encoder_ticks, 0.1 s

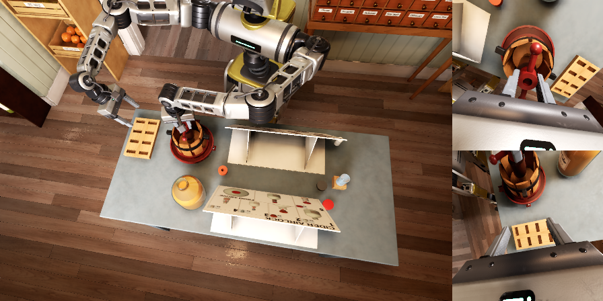R joints 111 52 -117 73 -49 86 85, 486 -291 1084, -15 41 -90, 94 35 0, 76. L joints 100 -7 -99 73 -77 83 -67, 418 -107 1038, 0 0 -100, 57 -82 0, 34. Torso joints 476. Base. Camera 717 320 1922, -30 -24 -92, -50 87 -7
3313,2635,719,2879,1493,3032,3014,76,3186,1974,916,2879,1169,2992,1282,34,476,0,0,2048

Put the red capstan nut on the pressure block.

3312,2634,719,2877,1494,3033,3013,76,3175,1972,929,2872,1156,3003,1065,24,476,0,0,2048
